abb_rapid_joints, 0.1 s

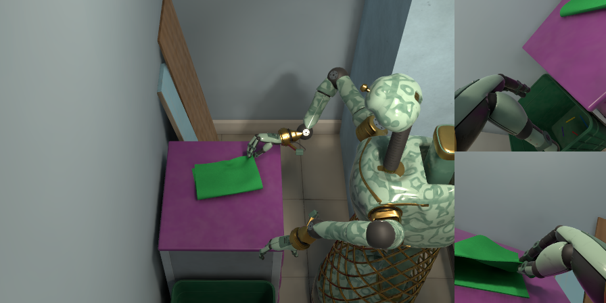R joints 118 69 25 125 -44 50 -19, 457 -204 796, 65 43 -63, 75 -19 64, 0, tips 12 31 106, 17 43 106, 5 41 107. L joints 166 30 11 135 77 28 -92, 374 190 827, 0 0 -100, -100 0 0, 81, tips 13 10 103, 18 -89 104, 3 -90 105. Torso joints 512. Camera 472 1036 2456, 3 -60 -80, -100 -2 -2
T_ROB_R: MoveAbsJ [117.7,69.0,24.6,125.5,-43.5,49.7,-18.8], vmax, fine, tool0;
T_ROB_R: g_MoveTo 0.0;
T_ROB_R: Set_thumb [12.2,31.1,105.8];
T_ROB_R: Set_index [17.4,42.7,105.6];
T_ROB_R: Set_middle [4.5,40.7,106.9];
T_ROB_L: MoveAbsJ [166.3,30.1,10.9,135.0,76.7,28.1,-92.2], vmax, fine, tool0;
T_ROB_L: g_MoveTo 80.6;
T_ROB_L: Set_thumb [12.7,10.3,103.3];
T_ROB_L: Set_index [17.8,-89.0,104.3];
T_ROB_L: Set_middle [3.5,-89.5,105.3];
Set_torso [512.1];

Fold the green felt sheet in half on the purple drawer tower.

T_ROB_R: MoveAbsJ [116.4,70.5,26.9,124.3,-44.4,47.0,-10.2], vmax, fine, tool0;
T_ROB_R: Set_thumb [15.2,57.8,94.2];
T_ROB_R: Set_index [16.1,27.0,98.5];
T_ROB_R: Set_middle [4.2,30.7,101.2];
